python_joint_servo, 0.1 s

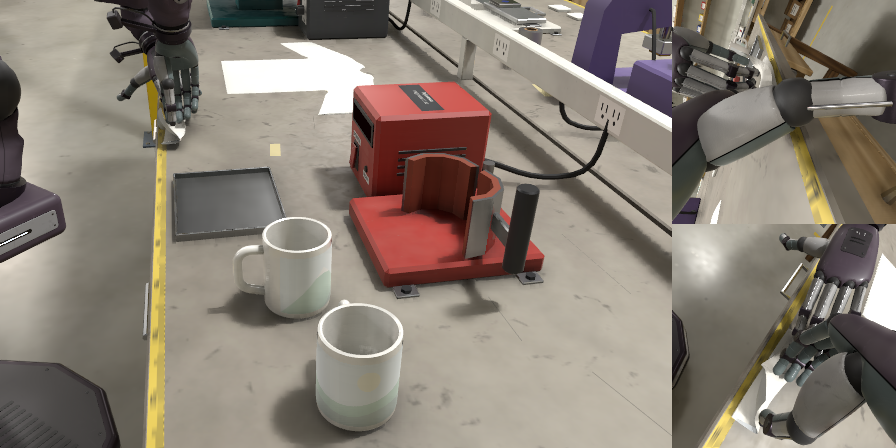R joints -60 67 30 57 -17 69 -50, 262 423 925, 21 -21 -95, -68 67 -30, 41, tips 15 14 140, 21 69 141, 4 70 141, -12 71 136, -27 73 121. L joints -10 -60 -64 123 -14 60 -113, 152 566 862, 43 19 -88, -66 73 -17, 114, tips 127 22 46, 24 -150 120, 5 -170 117, -18 -155 118, -41 -136 96. Torso joints 425. Camera 1119 -381 1366, -45 74 -50, 84 54 3
right.servo_j([-1.052, 1.175, 0.531, 0.999, -0.300, 1.212, -0.869])
right.gripper.move(0.041)
right.move_thumb(0.015, 0.014, 0.140)
right.move_index(0.021, 0.069, 0.141)
right.move_middle(0.004, 0.070, 0.141)
right.move_ring(-0.012, 0.071, 0.136)
right.move_little(-0.027, 0.073, 0.121)
left.servo_j([-0.173, -1.052, -1.126, 2.141, -0.253, 1.044, -1.970])
left.gripper.move(0.114)
left.move_thumb(0.127, 0.022, 0.046)
left.move_index(0.024, -0.150, 0.120)
left.move_middle(0.005, -0.170, 0.117)
left.move_ring(-0.018, -0.155, 0.118)
left.move_little(-0.041, -0.136, 0.096)
torso.move(0.425)

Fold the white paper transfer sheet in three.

right.servo_j([-1.036, 1.165, 0.542, 1.006, -0.287, 1.202, -0.880])
right.move_index(0.022, 0.070, 0.141)
right.move_ring(-0.012, 0.070, 0.136)
left.servo_j([-0.160, -1.044, -1.099, 2.141, -0.244, 1.052, -1.961])
left.move_index(0.025, -0.148, 0.121)
left.move_middle(0.005, -0.171, 0.116)
left.move_ring(-0.018, -0.159, 0.114)
left.move_little(-0.041, -0.137, 0.095)
